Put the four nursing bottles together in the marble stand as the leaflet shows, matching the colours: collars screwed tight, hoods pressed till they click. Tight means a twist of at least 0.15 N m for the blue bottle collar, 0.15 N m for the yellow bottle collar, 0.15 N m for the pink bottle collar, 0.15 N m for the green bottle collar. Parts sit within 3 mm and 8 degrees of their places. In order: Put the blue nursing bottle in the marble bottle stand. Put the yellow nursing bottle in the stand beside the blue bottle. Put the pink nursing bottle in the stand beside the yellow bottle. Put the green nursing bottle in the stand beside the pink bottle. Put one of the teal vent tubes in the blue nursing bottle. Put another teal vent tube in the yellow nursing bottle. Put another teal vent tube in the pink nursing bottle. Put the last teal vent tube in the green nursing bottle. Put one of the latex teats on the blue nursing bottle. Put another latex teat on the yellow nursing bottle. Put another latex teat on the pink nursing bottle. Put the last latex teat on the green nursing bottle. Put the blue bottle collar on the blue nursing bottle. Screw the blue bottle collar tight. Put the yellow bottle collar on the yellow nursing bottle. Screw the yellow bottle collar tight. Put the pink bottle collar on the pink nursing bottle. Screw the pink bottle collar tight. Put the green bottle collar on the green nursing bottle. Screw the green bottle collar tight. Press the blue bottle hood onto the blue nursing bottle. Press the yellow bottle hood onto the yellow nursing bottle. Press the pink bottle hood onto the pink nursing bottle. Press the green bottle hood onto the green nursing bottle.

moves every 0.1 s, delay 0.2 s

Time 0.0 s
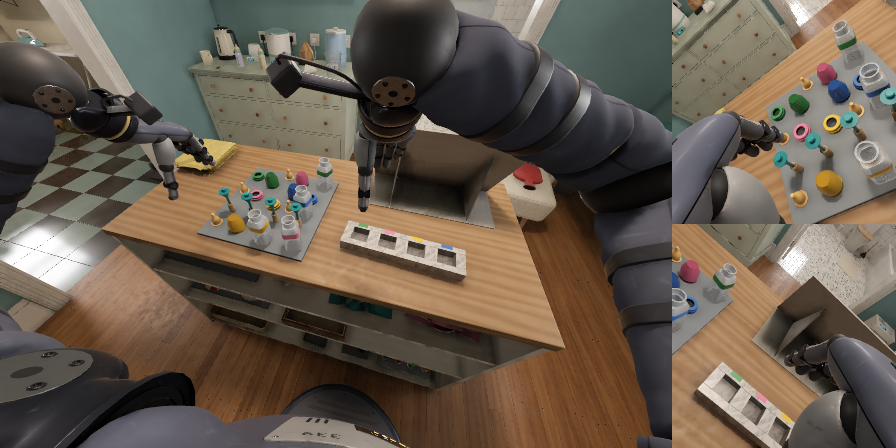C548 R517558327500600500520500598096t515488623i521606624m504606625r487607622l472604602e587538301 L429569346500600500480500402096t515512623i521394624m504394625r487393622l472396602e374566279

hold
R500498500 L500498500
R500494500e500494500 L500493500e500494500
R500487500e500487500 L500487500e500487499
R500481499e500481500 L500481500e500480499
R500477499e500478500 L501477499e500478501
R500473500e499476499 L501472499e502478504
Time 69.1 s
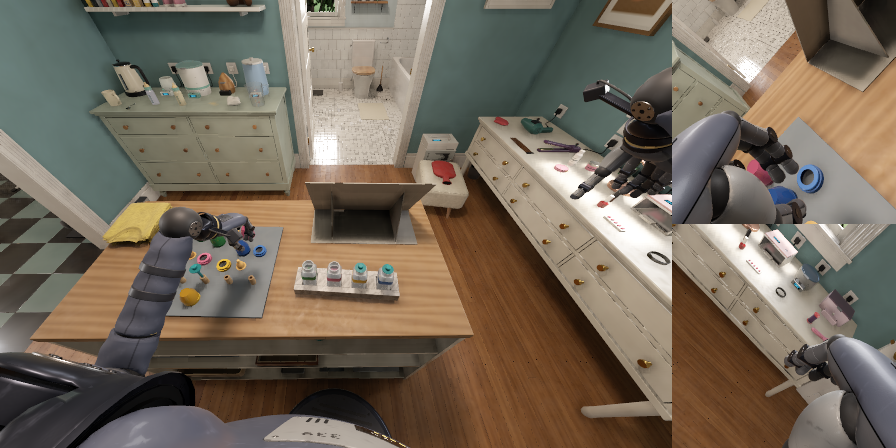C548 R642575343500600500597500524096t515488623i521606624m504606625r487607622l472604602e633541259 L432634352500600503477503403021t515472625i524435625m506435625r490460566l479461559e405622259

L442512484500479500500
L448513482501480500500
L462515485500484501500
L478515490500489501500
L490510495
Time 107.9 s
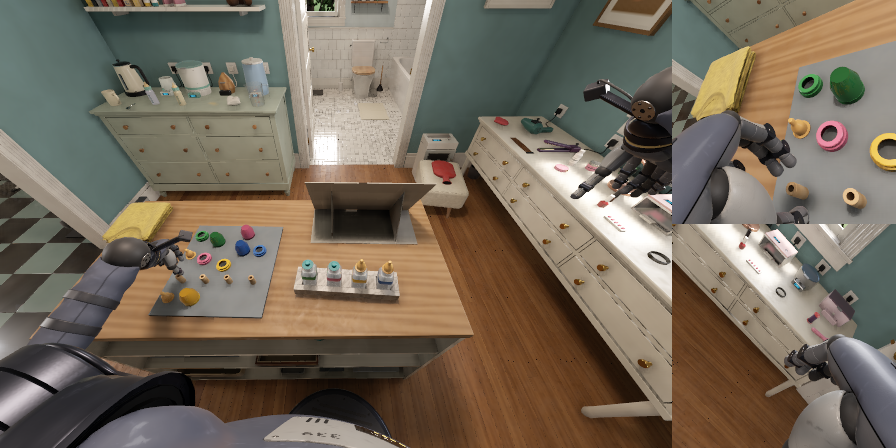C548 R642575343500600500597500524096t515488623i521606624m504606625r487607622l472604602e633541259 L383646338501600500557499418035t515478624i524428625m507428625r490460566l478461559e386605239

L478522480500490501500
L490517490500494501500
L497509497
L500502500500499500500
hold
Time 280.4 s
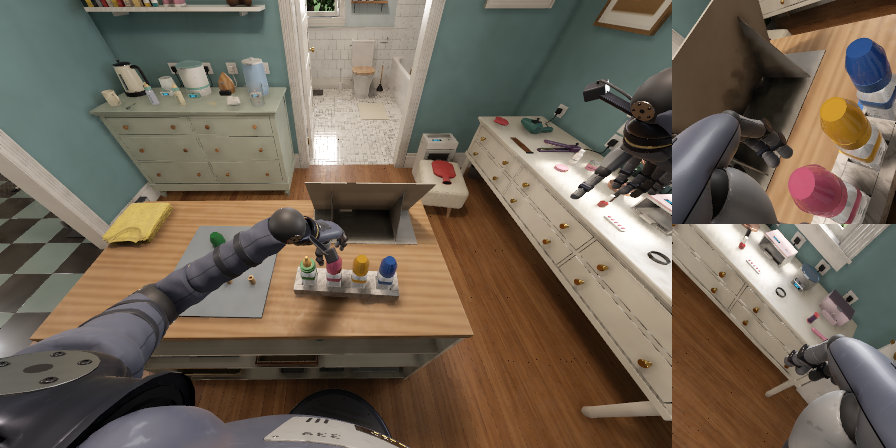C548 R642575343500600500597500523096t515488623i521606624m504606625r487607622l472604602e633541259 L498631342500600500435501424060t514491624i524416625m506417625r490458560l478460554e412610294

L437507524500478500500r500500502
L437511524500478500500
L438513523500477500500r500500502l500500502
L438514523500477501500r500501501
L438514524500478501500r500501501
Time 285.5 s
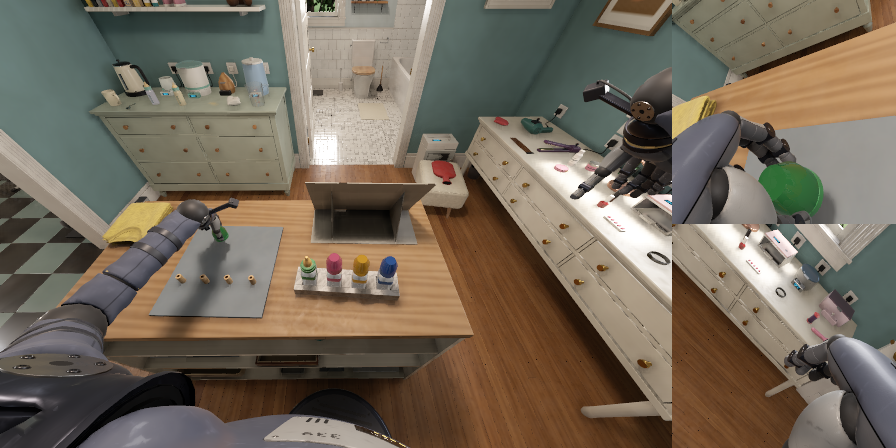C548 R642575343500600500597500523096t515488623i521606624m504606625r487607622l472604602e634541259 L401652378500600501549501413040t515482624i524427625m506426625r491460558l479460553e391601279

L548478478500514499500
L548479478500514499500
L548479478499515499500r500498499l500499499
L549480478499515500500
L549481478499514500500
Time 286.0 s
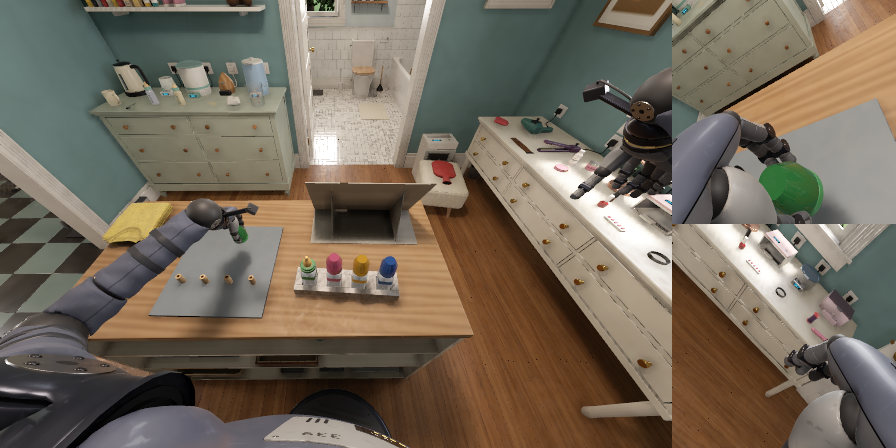C548 R642575343500600499597500523096t515488623i521606624m504606625r487607622l472604602e633541259 L426640367500600501524501403040t515482624i524427626m506426625r490459556l478459552e387599275

L549481478500514499500e507502510
L549482478500515499500
L549483478499515500500
L549485478499514500500
L550486478500514499500
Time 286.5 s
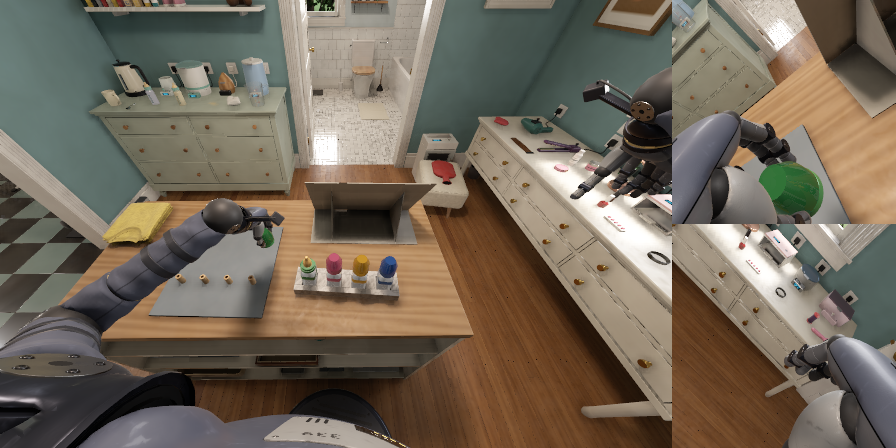C548 R642575343500600500597500523096t515488623i521606624m504606625r487607622l472604602e633541259 L453630355500600501497501400040t515482624i524427626m506426625r490457556l478458551e390600279

L549491478500514499500
L546497479500513500500
L536506483499510500500
L521517490499507500500
L508525496500504499500
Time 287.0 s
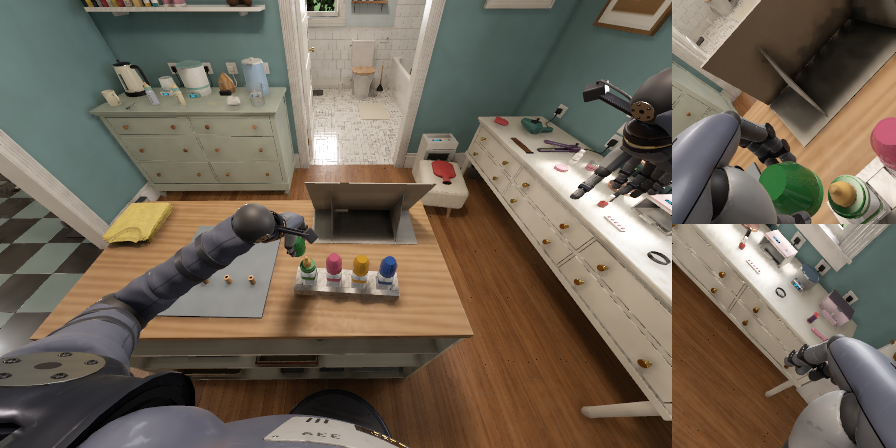C548 R642576343500600500597500523096t515488623i521606624m504606625r487607622l472604602e633541259 L478625343500600501472501404040t515482624i524427626m506426625r490457556l478458551e402607288

L501527499
L499521500
L500510500500500500500
hold
hold
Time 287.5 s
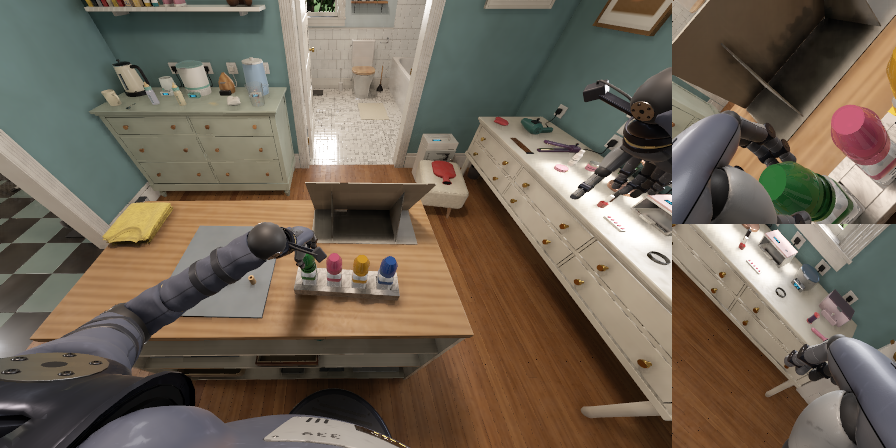C548 R642575343500600500597500524096t515488623i521606624m504606625r487607622l472604602e634541259 L482636342500600500468500405040t515482624i524427626m506426625r490457556l478458551e404611284

hold
L499501500
L499503500
L500505500
L501506500
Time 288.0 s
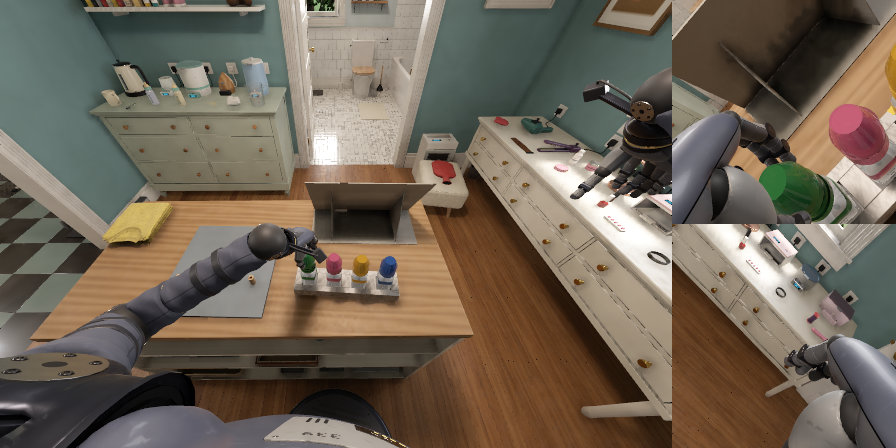C548 R642575343500600500597500524096t515488623i521606624m504606625r487607622l472604602e633541259 L482637342500600500468500405040t515482624i524427626m506426625r490457556l478458551e404611284

L500506500
L500506500t500482496
L500506500
L500505500
L499505500
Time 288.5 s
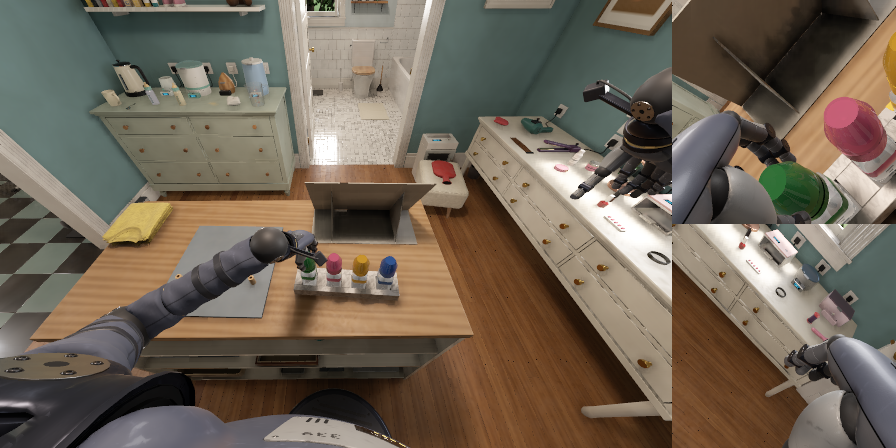C548 R642576343500600500597500524096t515488623i521606624m504606625r487607622l472604602e633541259 L482640342500600500468500405040t515482624i524427626m506426625r490457556l478458551e404612283

hold
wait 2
L500502500t500490499i500505499m500505499
L500500500t500499500i500501500m500501500
L500500500t500501500i500498500m500499500
L500498500t500502500i500497500m500497500
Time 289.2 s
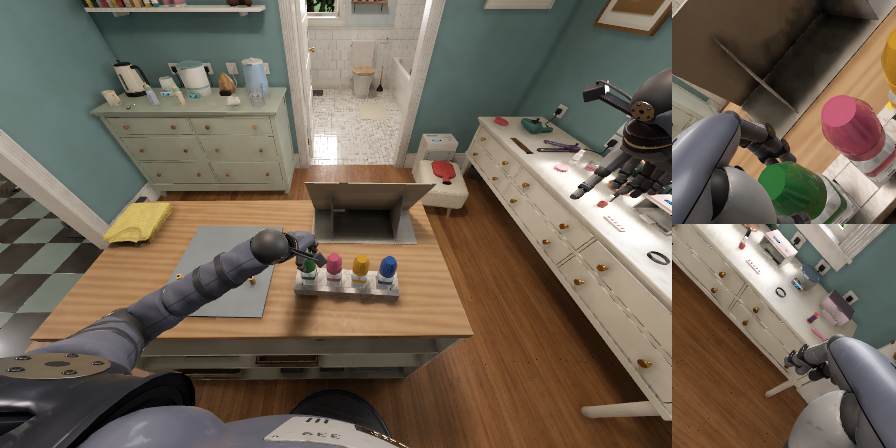C548 R642575343500600500597500524096t515488623i521606624m504606625r487607622l472604602e633541259 L482641342500600501468501405040t514482624i524427626m506426625r490457556l478458551e404612283

L500490499t500503500i500496500m500496500
L500480499t500506500i500492500m500492500r500501502l500501501
L500469500t500510500i500488500m500489500r500502504l500502504e501491515
L501463500t501508500r500503505l501503504
L509463497t501504500r500501506l501501505
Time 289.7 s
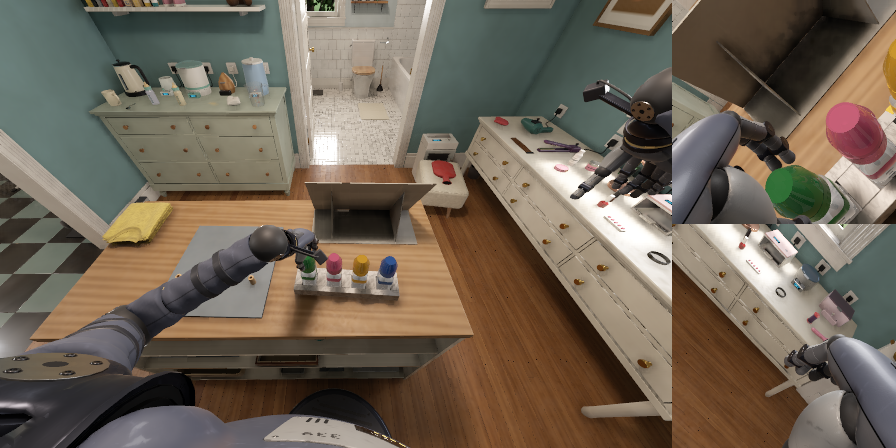C548 R642575343500600500597500523096t515488623i521606624m504606625r487607622l472604602e633541259 L482635341500600500468500405053t514488624i524420626m507420626r490458557l478459551e404610286

L517466494
L524469492r500500504l500500503
L527472491
L524480492r500500502l500500502
L518487494
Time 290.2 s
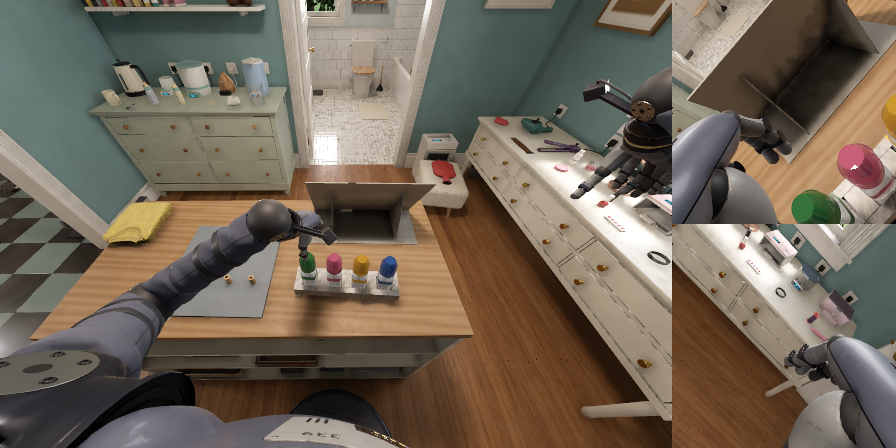C548 R642575343500600500597500524096t515488623i521606624m504606625r487607622l472604602e633541259 L490616339501600500468501405066t515494624i524412626m507413626r490459564l479461557e416609298

L509494496r500500501
hold
hold
hold
L500500500
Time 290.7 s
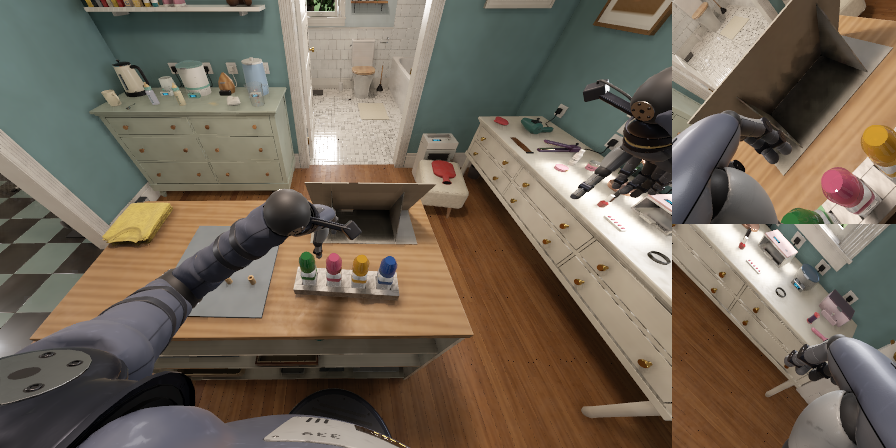C548 R642575343500600500597500524096t515488623i521606624m504606625r487607622l472604602e633541259 L496611337500600500468500405066t515494624i524412626m507413626r490460566l478461559e422608302

hold
hold
hold
hold
hold
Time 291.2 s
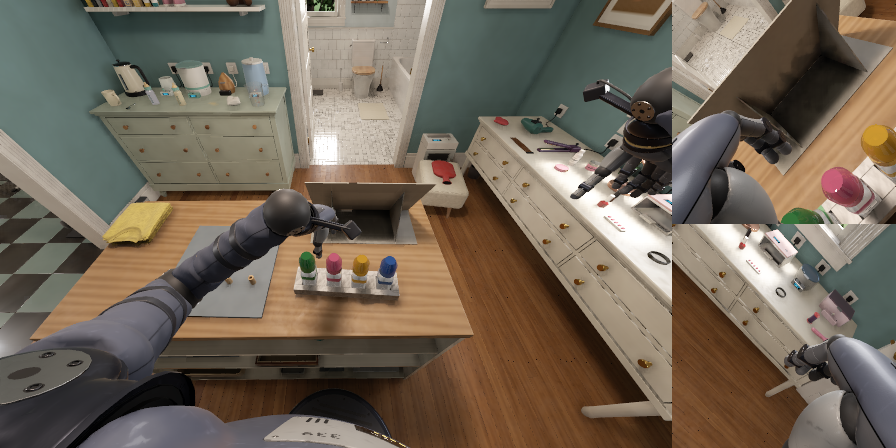C548 R642575343500600500597500524096t515488623i521606624m504606625r487607622l472604602e633541259 L496611337500600500468500405066t515494624i524412626m507413626r490460566l478461559e422608302

hold
hold
hold
hold
hold
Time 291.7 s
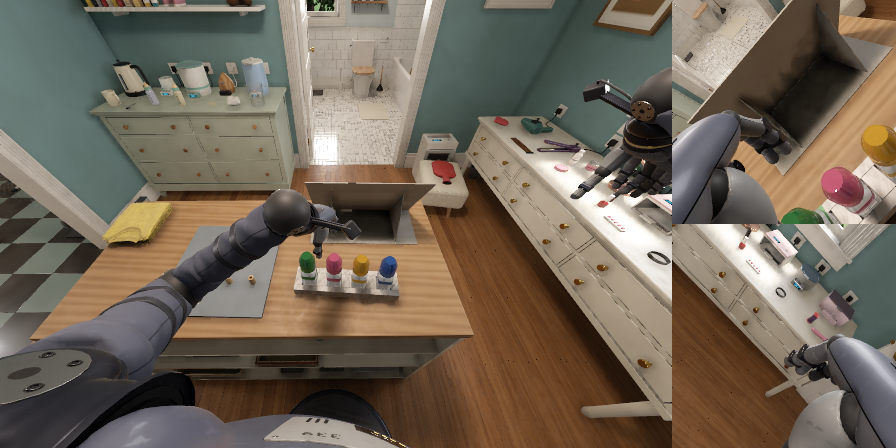C548 R642575343500600500597500524096t515488623i521606624m504606625r487607622l472604602e633541259 L496611337500600500468500405066t515494624i524412626m507413626r490460566l478461559e422608302

done
